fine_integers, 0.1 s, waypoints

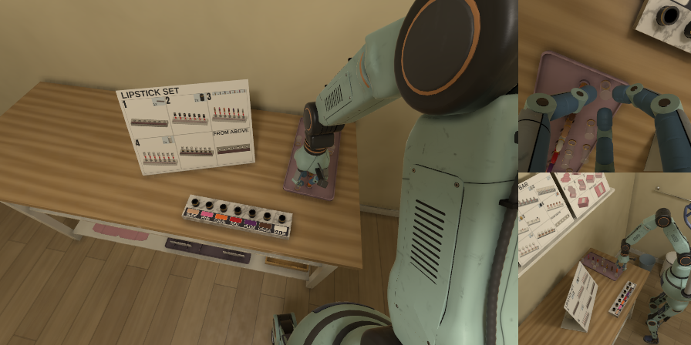R 428 44 125, -1 0 -100, 41 91 -1, 20, tips 0 -18 147, 15 9 146, -16 9 146. Base. Head -3 56. Camera 41 207 746, 56 -3 -83, -5 -100 0
42833,4371,12487,-6493,-30690,89,2006,0,-1805,14654,1541,908,14618,-1568,913,14649,0,0,0,-491,9775

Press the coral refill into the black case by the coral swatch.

46681,1178,12487,-4337,-31073,94,2054,0,-1851,14605,1568,934,14632,-1590,954,14656,0,-8,0,-586,9831
